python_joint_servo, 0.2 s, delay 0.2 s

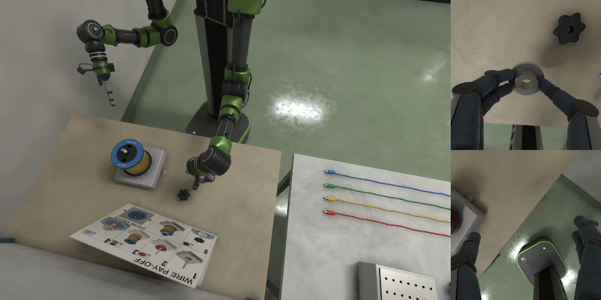R joints 13 -7 133 -141 92 -68, 473 -235 1066, 34 -6 -94, -45 -88 -11, 126, tips 0 -75 146, 12 74 147, -12 74 147. L joints 20 16 91 41 -103 101, 559 315 968, 0 0 -100, 33 -94 0, 34, tips 0 25 145, 12 -26 147, -12 -26 147. Torso joints 735. Base. Camera 719 539 1836, -33 -21 -92, -52 85 -1
right.servo_j([0.223, -0.128, 2.318, -2.456, 1.603, -1.188])
right.gripper.move(0.126)
right.move_thumb(0.000, -0.075, 0.146)
right.move_index(0.012, 0.074, 0.147)
right.move_middle(-0.012, 0.074, 0.147)
left.servo_j([0.342, 0.287, 1.580, 0.723, -1.795, 1.759])
left.gripper.move(0.034)
left.move_thumb(0.000, 0.025, 0.145)
left.move_index(0.012, -0.026, 0.147)
left.move_middle(-0.012, -0.026, 0.147)
torso.move(0.735)
base.move(0.000, 0.000, 0.000)

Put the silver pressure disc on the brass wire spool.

left.servo_j([0.155, 0.370, 1.725, 0.724, -1.856, 2.051])
left.gripper.move(0.019)
left.move_thumb(0.000, 0.012, 0.141)
left.move_index(0.012, -0.015, 0.144)
left.move_middle(-0.012, -0.014, 0.144)
